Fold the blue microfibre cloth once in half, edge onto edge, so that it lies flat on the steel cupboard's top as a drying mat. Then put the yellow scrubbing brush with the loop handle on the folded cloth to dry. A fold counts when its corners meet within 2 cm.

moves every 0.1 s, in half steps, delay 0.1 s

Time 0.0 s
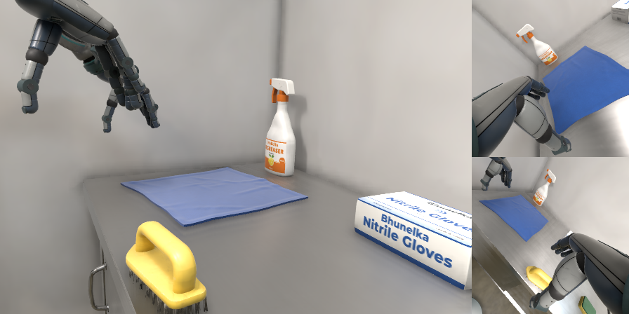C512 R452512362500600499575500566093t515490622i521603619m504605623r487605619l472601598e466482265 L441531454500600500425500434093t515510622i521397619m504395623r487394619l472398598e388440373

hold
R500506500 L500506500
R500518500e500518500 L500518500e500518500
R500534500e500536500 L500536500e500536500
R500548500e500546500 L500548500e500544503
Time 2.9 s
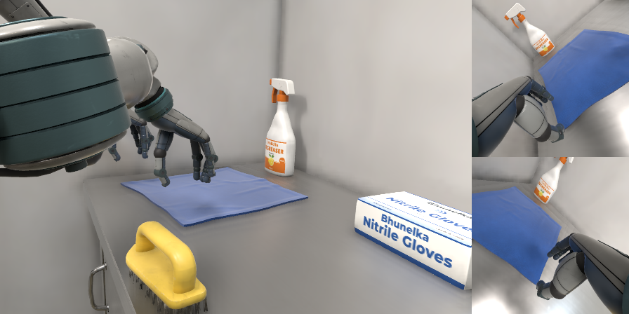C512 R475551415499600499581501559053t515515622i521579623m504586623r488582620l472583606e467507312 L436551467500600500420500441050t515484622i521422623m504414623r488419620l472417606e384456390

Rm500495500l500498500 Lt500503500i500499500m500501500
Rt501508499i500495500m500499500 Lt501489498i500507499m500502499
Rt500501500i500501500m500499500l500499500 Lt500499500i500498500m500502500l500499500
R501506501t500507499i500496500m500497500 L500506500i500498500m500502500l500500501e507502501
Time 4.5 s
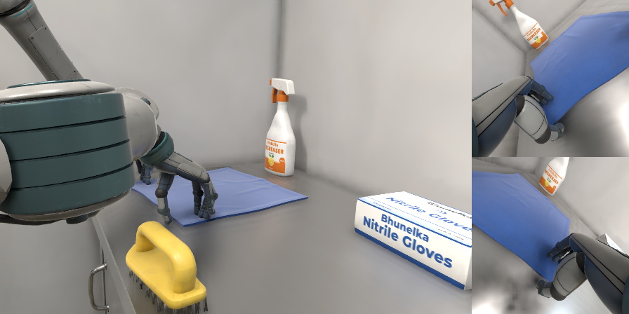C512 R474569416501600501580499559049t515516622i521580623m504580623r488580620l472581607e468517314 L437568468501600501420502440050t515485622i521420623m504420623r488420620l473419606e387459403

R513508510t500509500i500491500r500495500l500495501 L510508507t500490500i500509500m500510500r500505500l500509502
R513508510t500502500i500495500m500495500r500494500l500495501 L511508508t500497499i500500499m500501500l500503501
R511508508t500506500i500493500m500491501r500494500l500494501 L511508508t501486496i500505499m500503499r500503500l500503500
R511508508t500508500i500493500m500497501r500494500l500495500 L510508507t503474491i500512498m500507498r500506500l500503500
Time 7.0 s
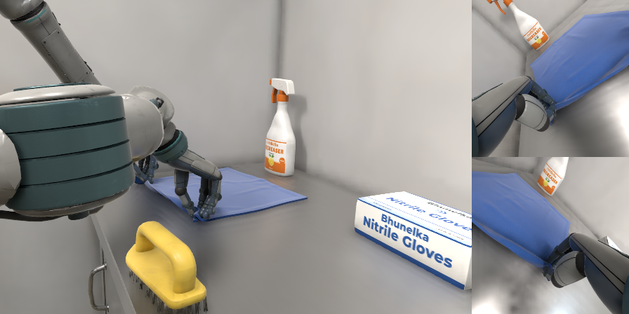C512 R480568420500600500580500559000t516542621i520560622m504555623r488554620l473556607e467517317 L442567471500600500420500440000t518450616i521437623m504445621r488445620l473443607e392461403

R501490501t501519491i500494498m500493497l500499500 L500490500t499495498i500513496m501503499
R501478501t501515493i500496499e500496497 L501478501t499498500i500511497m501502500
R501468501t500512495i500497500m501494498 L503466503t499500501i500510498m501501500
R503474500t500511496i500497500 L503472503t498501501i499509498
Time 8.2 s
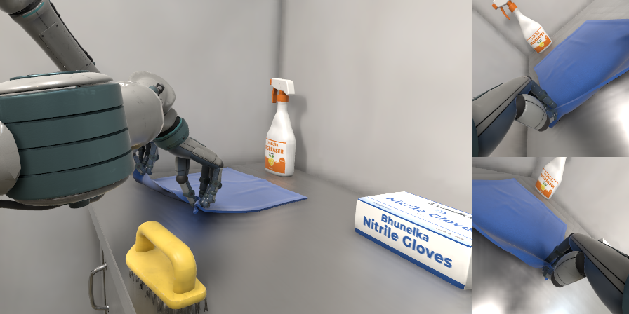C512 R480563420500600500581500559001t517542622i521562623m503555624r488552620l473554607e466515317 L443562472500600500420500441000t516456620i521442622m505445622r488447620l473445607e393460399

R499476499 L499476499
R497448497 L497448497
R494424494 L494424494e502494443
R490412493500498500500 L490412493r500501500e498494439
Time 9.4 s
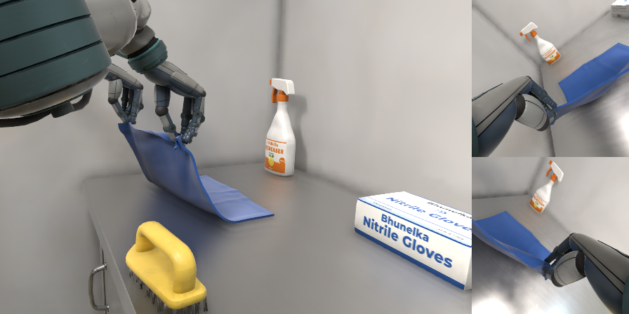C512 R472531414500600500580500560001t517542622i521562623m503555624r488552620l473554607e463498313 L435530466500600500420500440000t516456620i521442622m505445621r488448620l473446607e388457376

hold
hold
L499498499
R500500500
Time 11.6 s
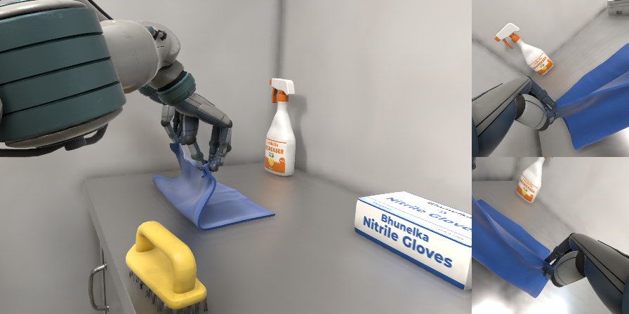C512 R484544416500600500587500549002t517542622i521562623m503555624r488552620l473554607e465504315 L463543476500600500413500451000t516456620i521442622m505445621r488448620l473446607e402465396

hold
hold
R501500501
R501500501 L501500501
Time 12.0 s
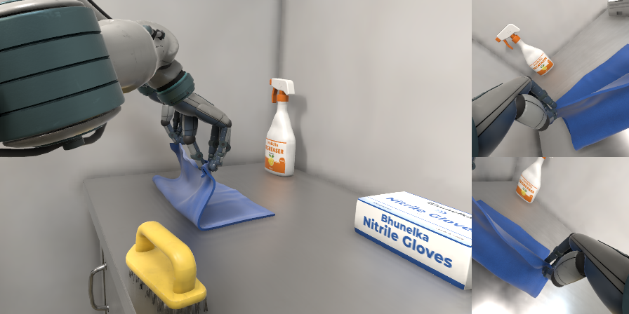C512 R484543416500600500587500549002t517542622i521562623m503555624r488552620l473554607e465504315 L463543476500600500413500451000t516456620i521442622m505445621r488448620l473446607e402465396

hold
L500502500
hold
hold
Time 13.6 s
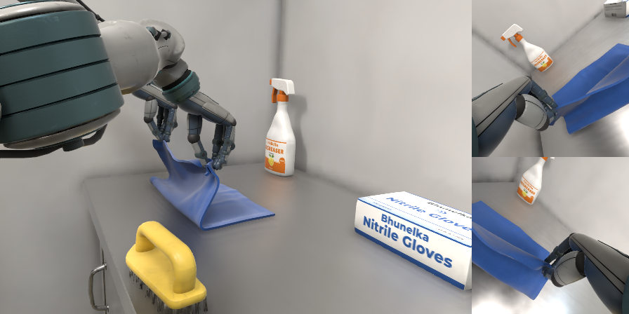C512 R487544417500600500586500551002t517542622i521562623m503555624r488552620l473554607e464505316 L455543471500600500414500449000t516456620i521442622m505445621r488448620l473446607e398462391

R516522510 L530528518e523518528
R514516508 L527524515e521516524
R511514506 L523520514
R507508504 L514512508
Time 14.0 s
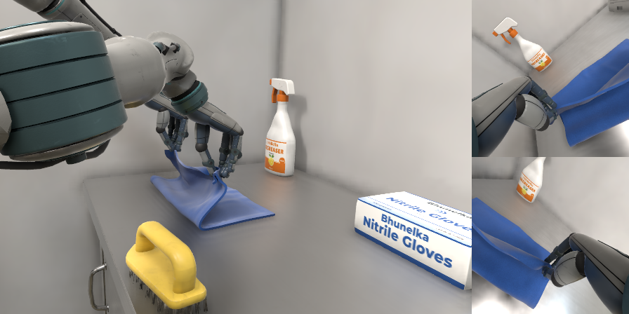C512 R490548419500600500586500551002t517542622i521562623m503555624r488552620l473554607e464507318 L461547475500600500414500449000t516456620i521442622m505445621r488448620l473446607e402464395

hold
hold
hold
hold
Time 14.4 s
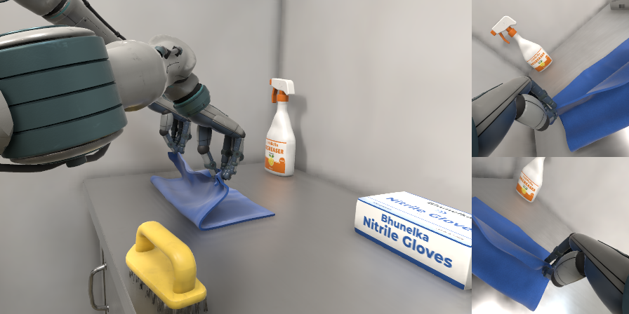C512 R490548419500600500586500551002t517542622i521562623m503555624r488552620l473554607e464508318 L462548475500600500414500449000t516456620i521442622m505445621r488448620l473446607e403465396

R501500499
hold
hold
hold
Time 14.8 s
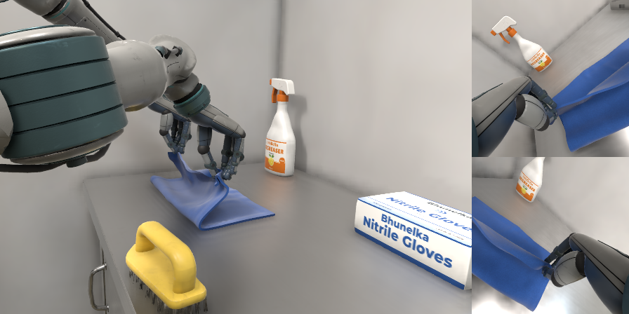C512 R490548419500600500586500551002t517542622i521562623m503555624r488552620l473554607e464508318 L462549475500600500414500449000t516456620i521442622m505445621r488448620l473446607e403465396

hold
hold
hold
R514508508 L514512508
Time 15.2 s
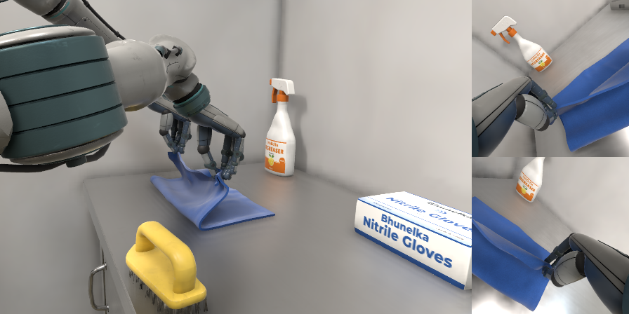C512 R490548419500600500586500551002t517542622i521562623m503555624r488552620l473554607e464508318 L462549475500600500414500449000t516456620i521442622m505445621r488448620l473446607e403465396

R530514518 L528526517
R536524524 L537536522
R533528521 L538536524
R527532515 L537534522
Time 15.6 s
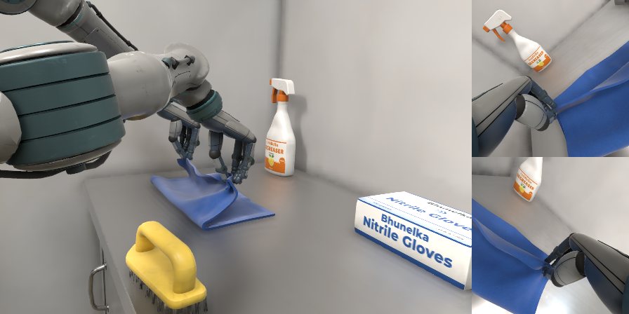C512 R496552423500600500586500551002t517542622i521562623m503555624r488552620l473554607e463510322 L468554479500600500414500449000t516456620i521442622m505445621r488448620l473446607e407469400

R524532513 L536530521
R521536513e494534520 L534530520
R518540513e494532517 L534530520
R517542508 L531528520
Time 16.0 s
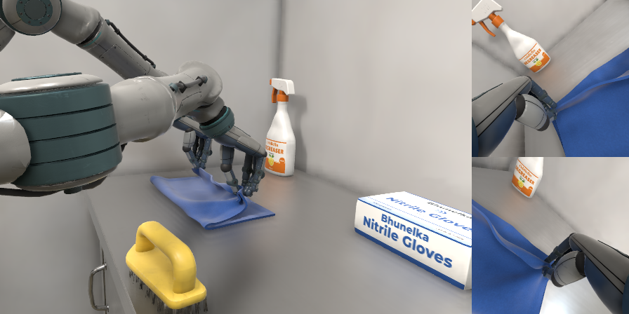C512 R502560426500600500586500551002t517542622i521562623m503555624r488552620l473554607e461517327 L476562484500600500414500449000t516456620i521442622m505445621r488448620l473446607e413478408

R511536506 L528522517
R506520503 L516512510
R501506501
hold
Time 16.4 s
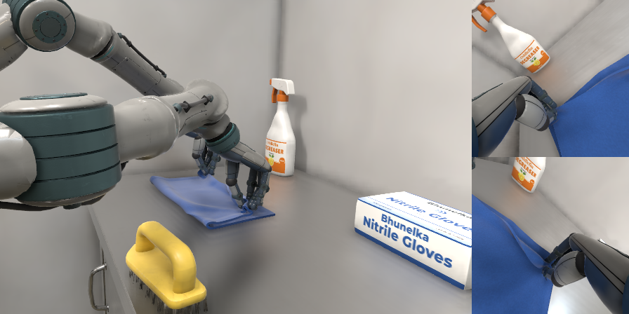C512 R503565427500600500586500551002t517542622i521562623m503555624r488552620l473554607e460520328 L480565486500600500414500449000t516456620i521442622m505445621r488448620l473446607e415482411

hold
hold
hold
hold
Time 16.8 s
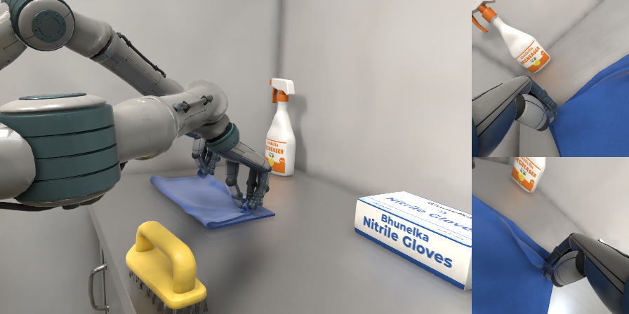C512 R503565427500600500586500551002t517542622i521562623m503555624r488552620l473554607e460520328 L480565486500600500414500449000t516456620i521442622m505445621r488448620l473446607e415482411

hold
R501498499 L497494503
R501498499 L496490507
L494496511e503504503
R501502499 L494504511
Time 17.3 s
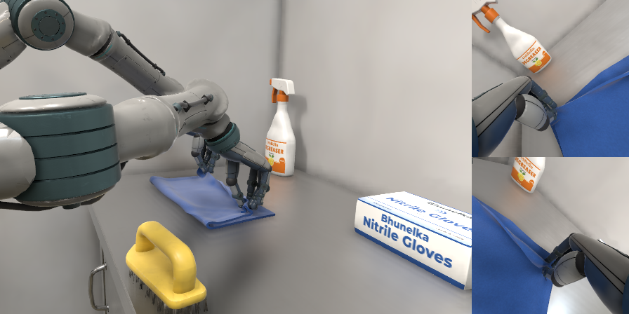C512 R503565427500600500586500551002t517542622i521562623m503555624r488552620l473554607e460520328 L479564487500600500414500449000t516456620i521442622m505445621r488448620l473446607e415482411

R501502499 L496506507
hold
Li500503499l499501500
hold
hold
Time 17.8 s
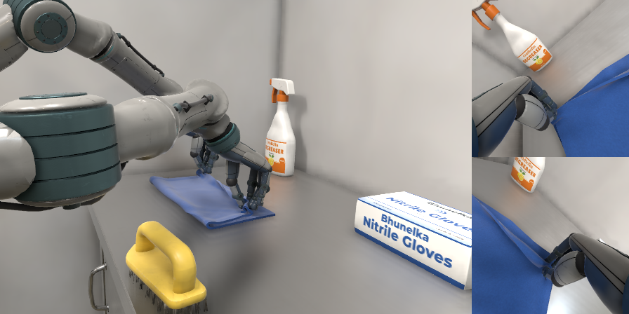C512 R503565426500600500586500551002t517542622i521562623m503555624r488552620l473554607e461520328 L479564488500600500414500449000t516455620i521444621m505445621r488448620l472446607e415482411

hold
R506500503t499507497m501496498r500501500l500501500 L504500501t500499500i499501500m500500501r500499500l500499500
R509500506t499501499i500498500m501500499r500504500l500504501 L507500504t499505501i499497501m499496501r499494500l500495501
R513500507t498487500i500507501m500508499r500514500l498513501 L510498507t499517502i500489501m499488501r500487500l500486501
R511496508t498492500i499500500m500506499r500508500l500508501 L513494507t499512502i500495501m500493501r500488501l500488501
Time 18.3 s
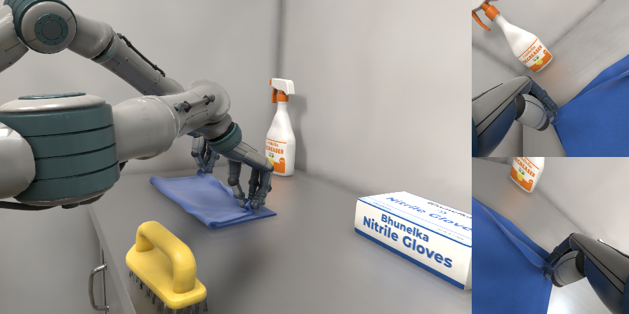C512 R504565427500600500586500551002t517541622i521562623m504555624r488553620l473556607e460520329 L480564489500600500414500449000t516456620i521443622m504445622r488447620l472445607e416483412

R510478507t498482499i500511500m500516499r500510500l500512500 L510478507t500516501i500487501m500488500r501489500l500487500
R506458503t499495500i500501500m500506500r500504500l500506500 L506460503t500506500i500496500m500496500r500495500l500494500
R497440497t500491500i500508500m500509500r500508500l500510499 L499440499t500509500i500492500m500492500r500492499l500492499
R491434494i500504500r500508500 L493434496t500505500
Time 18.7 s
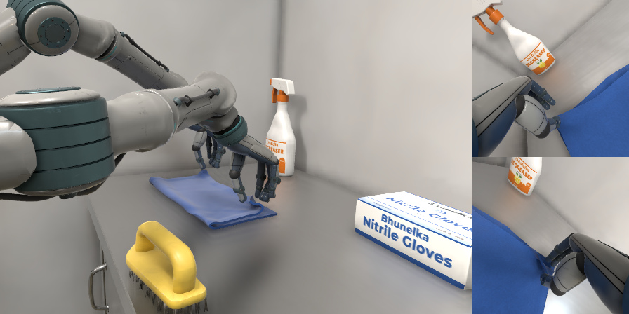C512 R507561428500600500586500551027t515527622i521569623m504568623r487565620l472569608e457518332 L482560490500600500414500449026t515473622i521431623m504432623r488433620l472430608e416483412

R493454496 L496454496
Rl501501500 L499486499l500499500
hold
hold
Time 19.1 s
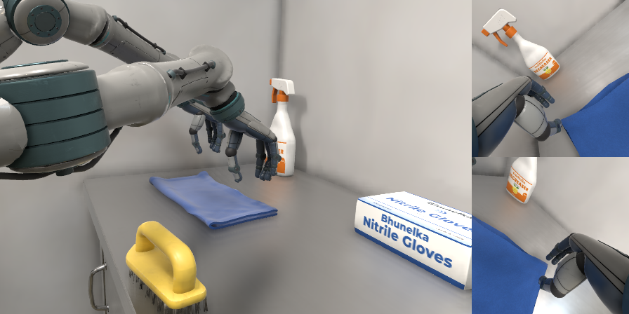C512 R505551427500600500586500551035t515523622i521573623m504572623r487573620l472575607e457513331 L481550489500600500414500449035t515477622i521427623m504428623r488427619l472425607e414479410

hold
hold
R499498499 L499498499
hold
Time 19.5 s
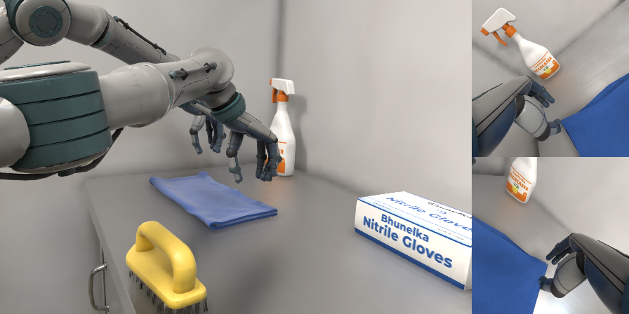C512 R505551427500600500586500551035t515522622i521573623m504572623r487573620l473575608e457513331 L481550489500600500414500449035t515477622i521427623m504428623r488427619l472425608e414479410

hold
R491480477 L496490496t500502500i500498500m500497500r500498500l500498500
R480462452t500499500i500501500m500502500r500501500l500502500 L491478494t500505500i500495500m500494500r500494500l500495499
R473460428501498501500 L489470492t500505500m500495500r500495500
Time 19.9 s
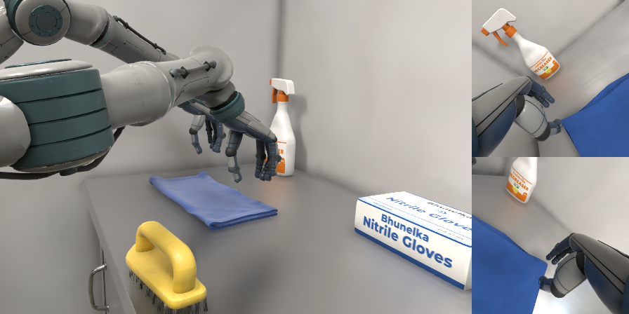C512 R504549424500600500586500551035t515522622i521573623m504572623r487573620l473575608e461510325 L480549489500600500414500449037t515478622i521426623m504426623r488426619l472424607e413478409

R467468414503496503500t500497500i500503500m500503500r500503500l500503500e547482398 L487468490t500505500i500495500m500496500r500495500l500496499e496488484
R464476406504496504500e543492388 L482470490t500507500i500494500m500494500r500494500l500494499
R462484404504496504500t500496500i500504500m500504500r500504500l500503499 L479472487t500505500m500496500
R461488403506496506500m500503500 L472474486t500509500i500491500m500491500r500491500l500492498
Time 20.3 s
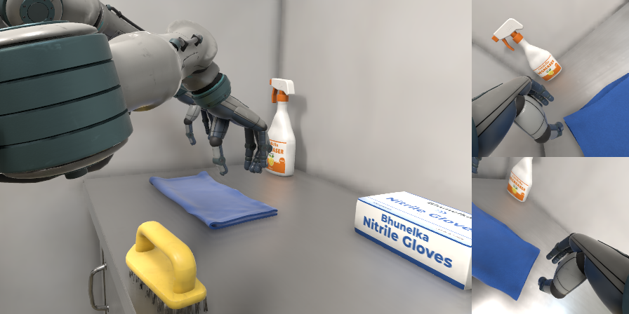C512 R497543406499600503585499553041t515520622i521576623m504575623r487576620l473578607e470507301 L477543487500600500414500449051t515485622i521419623m504419623r488419619l472418606e411474405

R461490403506494506500t500496500i500504500m500504500r500504500l500504499 L469474483t500506500i500494500m500494500r500494500
R461490403506494506500 L469476483t500511500i500490499m500489500r500490500l500492497
R461490403503494506500t500495500i500504500m500504500r500504500l500504499 L470480485t500506500i500495499m500494500r500495500l500495498
R462492401503494506500e489514397 L472482486t500510500i500491498m500490500r500493500l500492497
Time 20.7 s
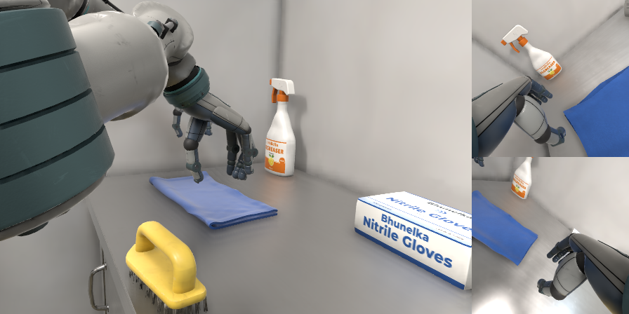C512 R489541386496600508583499556049t515516622i521580623m504580623r487580620l473582606e472508278 L470537484500600500414500449070t515495622i521410623m504410623r488409619l472409604e406469401

R461492403504494507500t500496500i500504500m500504500r500504500l500503499e482520398 L474484486t500505500i500495499m500495500r500494500l500496498
R463492407506496506500e475520403 L476486487t500509500i500492498m500491500r500491500l499494497
R465492413504496504500t500497500i500503500m500503500r500503500l500503499 L477486486r500492500l499496498
R471492427501496504500 L480488489t500508500i500494498m500493500r500495501l499495497
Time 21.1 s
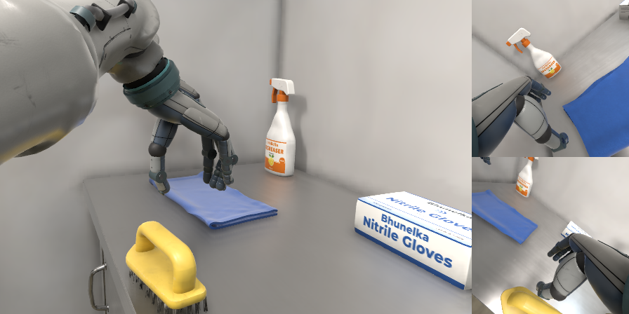C512 R481539368493599512581499558056t515512622i521583623m504583623r487584620l473585606e468512262 L465534481500600500414500449085t515502622i521403621m504402623r487402619l472404601e404466398

R478494442501496504500 L483490492l500497498
R487498468 L490496496r500498500l500498499
Lr500498499
R500500500 Lr500498499
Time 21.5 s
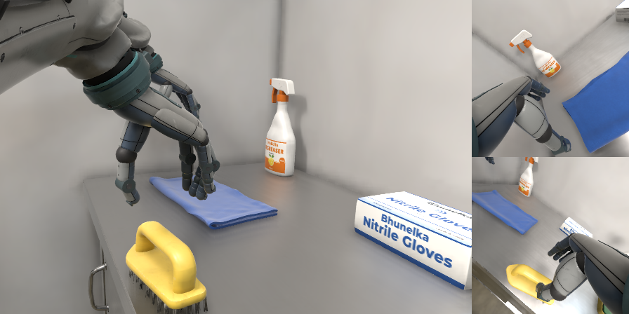C512 R477538355491599514580499560060t515510622i521585623m504585623r487585620l473587605e462514249 L462532479500600500414500449093t514510622i521397619m504396623r487397620l472399598e401464395

hold
hold
hold
R499530499
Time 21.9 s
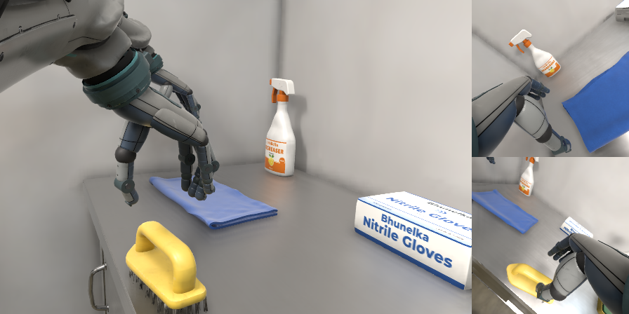C512 R476538355490599513580500560060t515510622i521585623m504585623r487586620l473587605e462514249 L462532479500600500414500449093t514510622i521397619m504396623r487395619l472398598e401464395

R499560499
R499570499
R499566499
R500556500e499528490
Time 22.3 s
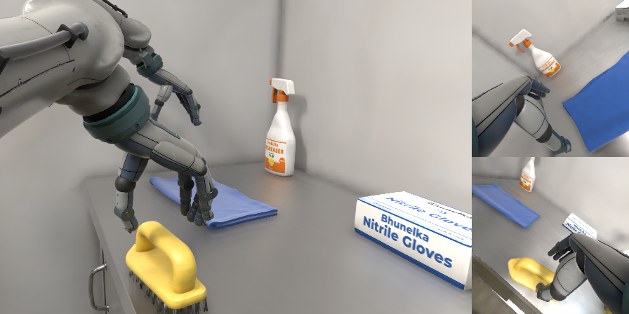C512 R476548355490599513580500560060t515510622i521585623m504585623r487586620l473587605e462517247 L462532479500600500414500449093t514510622i521397619m504396623r487395619l472398598e401464395

R500542500
R500524500
R500508500
hold
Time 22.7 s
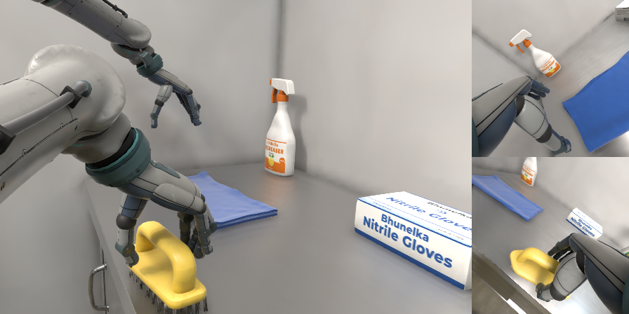C512 R476557355490599514580500560060t515510622i521585623m504585623r487586620l473587605e461521246 L462532479500600500414500449093t514510622i521397619m504396623r487395619l472398598e401464395

hold
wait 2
R501500501
hold
hold
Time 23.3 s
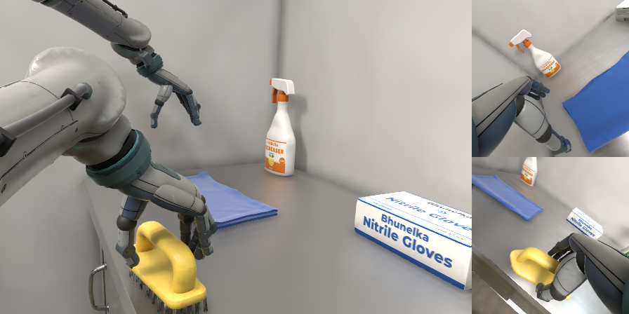C512 R476557355490599514580500560060t515510622i521585623m504585623r487586620l473587605e462521246 L462532479500600500414500449093t514510622i521397619m504396623r487395619l472398598e401464395

hold
Rt500512500i500490500m500488500r500489500l500489502
hold
Ri500491500m500488500r500489499l500490502
Ri500492500m500488500r500487499l500490501
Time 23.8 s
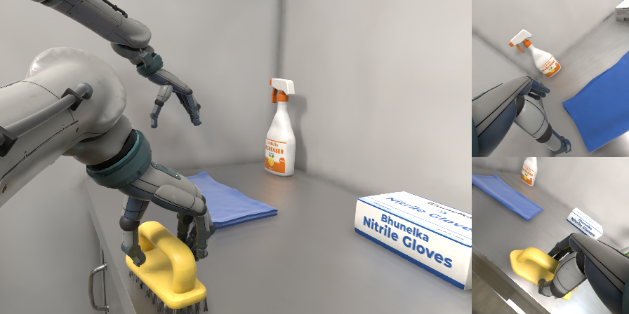C512 R476557355490599514580500560041t515520622i521577623m504575623r487576620l472577607e462521246 L462532479500600500414500449093t514510622i521397619m504396623r487395619l472398598e401464395

Rt500502500i500485499m500488500r500487500l500485501
Rt500503500i500485499m500488500r500488500
Rt500508500i500493500m500494500r500495500
Rt500512500i500496500m500496500r500496500
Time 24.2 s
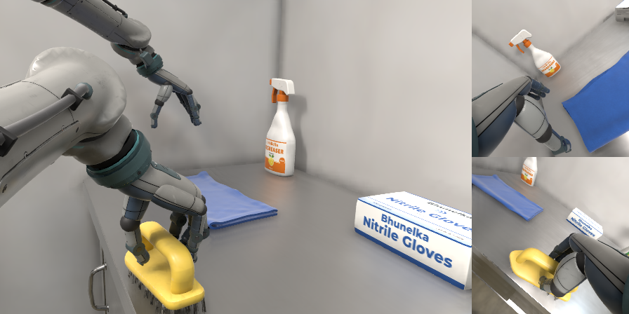C512 R476557355490599514580500560023t515523622i521562623m504561623r487562619l472563608e462521246 L462532479500600500414500449093t514510622i521397619m504396623r487395619l472398598e401464395

Rt500509500i500501500m500499500
Rt501504498i500496499m500498499
Rt501504498i500494499m500495499r500493500l500493499
hold
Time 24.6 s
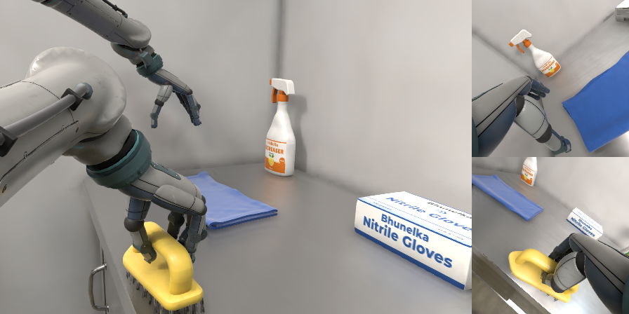C512 R476557355490599513580500560012t515532621i521560622m504558622r487558620l472560608e462521246 L462532479500600500414500449093t514510622i521397619m504396623r487395619l472398598e401464395

R500492500t500505498m500496499r500494500l500494499
R500476500t500506498i499495499m500497500r500496500l501502500
R500456500t500507498l501504501
R500440500
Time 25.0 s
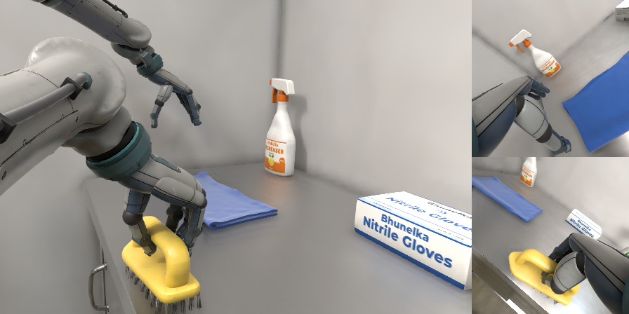C512 R476554355490599513580500560009t515532621i521559622m504553622r487552620l472557607e462521246 L462532479500600500414500449093t514510622i521397619m504396623r487395619l472398598e401464395

R500448500t500506499i500496499r501498499
R500472500l500499500
Rt500504499l500498500
Rt500503499i500497499r500499500
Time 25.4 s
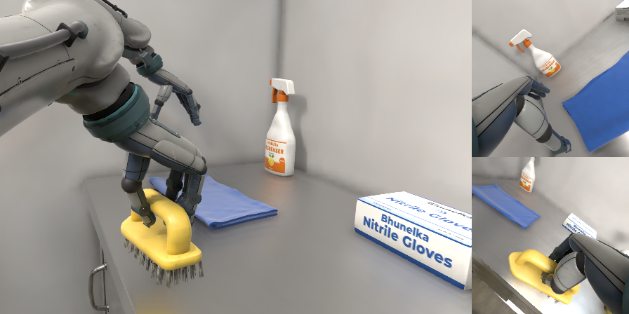C512 R476546355490599513580500560009t515532622i521559622m504552622r488551619l472558608e462517247 L462532479500600500414500449093t514510622i521397619m504396623r487395619l472398598e401464395

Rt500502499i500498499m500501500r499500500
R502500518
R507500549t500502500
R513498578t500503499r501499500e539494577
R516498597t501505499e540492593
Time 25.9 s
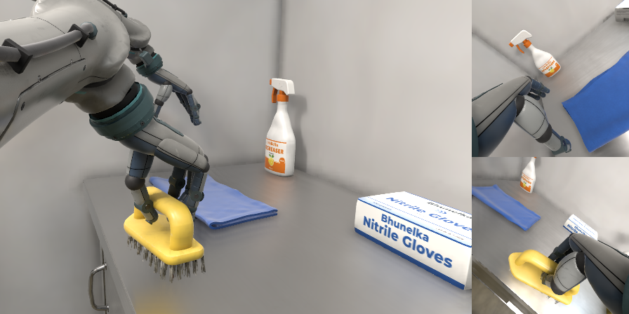C512 R477546360490599513580500560010t515531621i521558622m504553622r487551619l472558608e464516252 L462532479500600500414500449093t514510622i521397619m504396623r487395619l472398598e401464395

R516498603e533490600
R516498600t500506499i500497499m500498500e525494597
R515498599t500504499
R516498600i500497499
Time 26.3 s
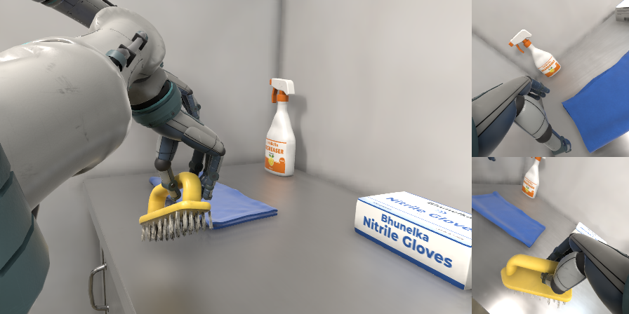C512 R481545384490599513580501560005t515534621i521557622m504552622r488550620l472558608e473514279 L462532479500600500414500449093t514510622i521397619m504396623r487395619l472398598e401464395

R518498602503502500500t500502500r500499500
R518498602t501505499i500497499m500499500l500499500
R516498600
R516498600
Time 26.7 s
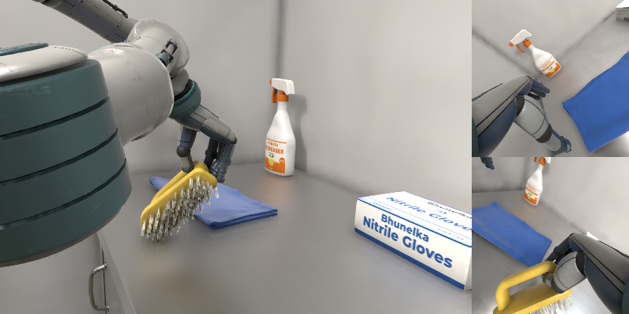C512 R485545406489599513580501560004t514534621i521557621m504551622r488549620l472558608e471512300 L462532479500600500414500449093t514510622i521397619m504396623r487395619l472398598e401464395

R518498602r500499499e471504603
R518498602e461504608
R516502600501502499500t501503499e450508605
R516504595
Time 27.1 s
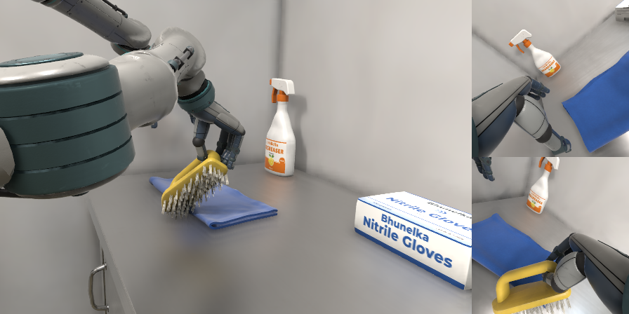C512 R488545427489599513580501560003t515535621i521557621m504551622r488549619l472557608e463513323 L462532479500600500414500449093t514510622i521397619m504396623r487395619l472398598e401464395

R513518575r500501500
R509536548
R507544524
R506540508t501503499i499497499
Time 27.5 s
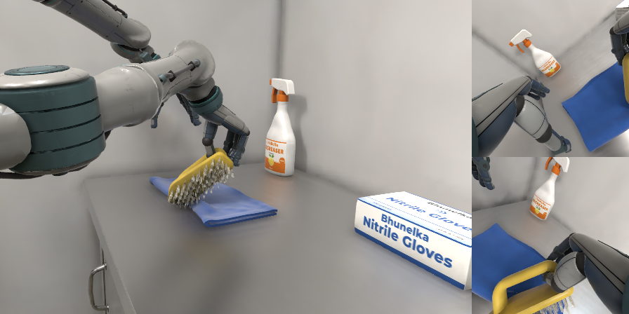C512 R490549441489599513581501559002t515536621i521556621m504551622r488549619l472557608e454515335 L462532479500600500414500449093t514510622i521397619m504396623r487395619l472398598e401464395

R503530503t501500500i499500500m500503500r499504501l500502500
Rt500489502i500511502m500511501r499514502l499511501
Rt500477503i500523503m500529503r499529501l499523499
Rt500476502i500526502m500529501r500530500l499524498
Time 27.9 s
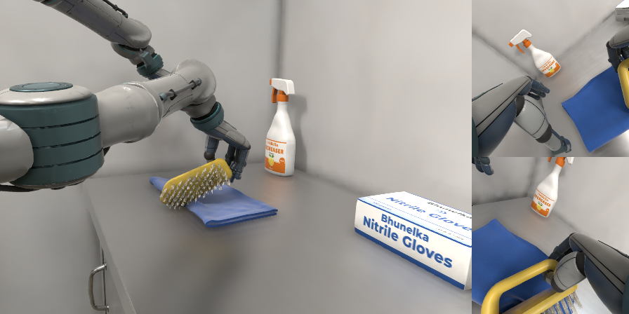C512 R491555442490599514581500559012t515532621i521561622m504557623r487558620l472563608e454518336 L462532479500600500414500449093t514510622i521397619m504396623r487395619l472398598e401464395

Rt500483500m500520499l500516498
Rm500509498l501508498
Rl501504499
hold
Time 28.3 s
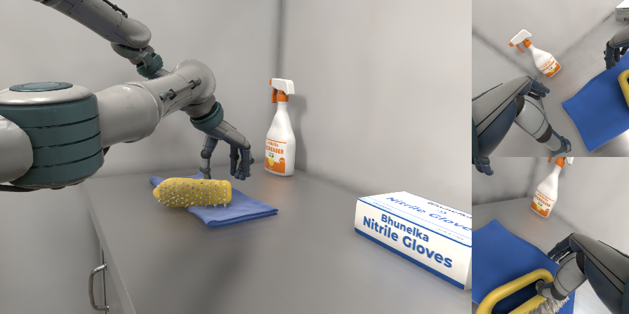C512 R491555442490599514581500559055t515512622i521583623m504582623r487583620l471583606e454518336 L462532479500600500414500449093t514510622i521397619m504396623r487395619l472398598e401464395

hold
hold
R501466496 L503502489500516497500t501496501i500502501m500501500r500501500l500501500
R501434487t500497500i500503500m500502500r500503500l500502499 L507504479503530494500t501493501i500503501r500502500l500502501e475490514
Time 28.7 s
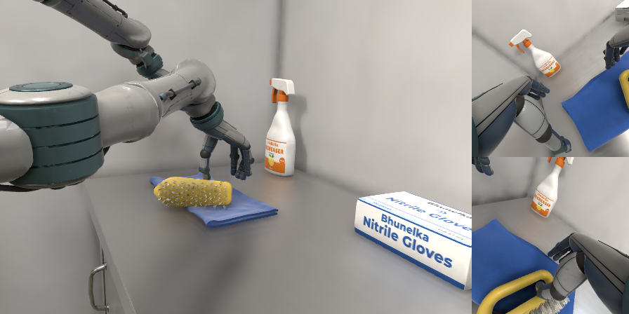C512 R491555442490599514581500559057t515511622i521583623m504584623r487584620l472586605e454517336 L462532479500600500413500450093t514510622i521397619m504396623r487395619l472398598e400463396

R501424462499500499500 L505504475504536493500t500498500i500501500m500500499e472488517
R502434435496500499500t500495500i500505499m500505500r500506500l500504498 L507504473503536491500t500495501i500502501m500502500r500503500e470490521
R506454414494500497500 L510502473503536491500t500501500i500501500m500499500r500502500l500501501
R505472404494500497500t500494500i500505499m500506500r500505500l500505498 L510506473501536493500t500496501i500503501m500501501r500503500l500502501
